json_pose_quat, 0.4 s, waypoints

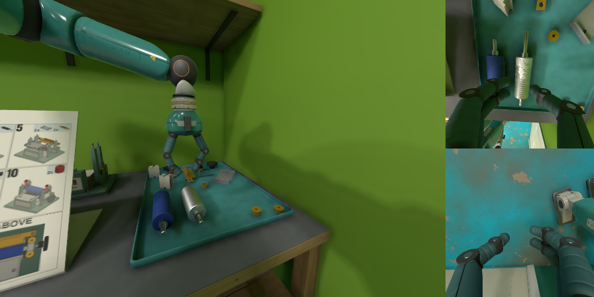R -83 -337 346, 0 0 -100, 34 94 0, 33, tips 0 -26 146, 12 24 147, -12 24 147. L 366 408 922, -1 1 -100, 94 -34 -1, 31, tips 0 25 145, 12 -23 147, -12 -23 147. Base. Head 46 11. Camera 171 67 1047, 68 71 -19, 72 -70 0
{"right": {"position": [-0.083, -0.337, 0.346], "rotation": [0.000, 0.174, 0.985, 0.000], "gripper": 0.033, "thumb": [0.000, -0.026, 0.146], "index": [0.012, 0.024, 0.147], "middle": [-0.012, 0.024, 0.147]}, "left": {"position": [0.366, 0.408, 0.922], "rotation": [0.005, -0.819, -0.574, 0.000], "gripper": 0.031, "thumb": [0.000, 0.025, 0.145], "index": [0.012, -0.023, 0.147], "middle": [-0.012, -0.023, 0.147]}, "base": [0.000, 0.000, 0.000], "head": [0.801, 0.192]}

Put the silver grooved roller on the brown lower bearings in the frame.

{"right": {"position": [-0.083, -0.336, 0.347], "rotation": [0.001, 0.174, 0.985, -0.001]}, "left": {"position": [0.372, 0.394, 0.874], "rotation": [0.002, -0.819, -0.574, 0.000], "gripper": 0.030, "index": [0.012, -0.024, 0.147], "middle": [-0.012, -0.024, 0.147]}, "base": [0.000, 0.000, -0.001], "head": [0.801, 0.191]}
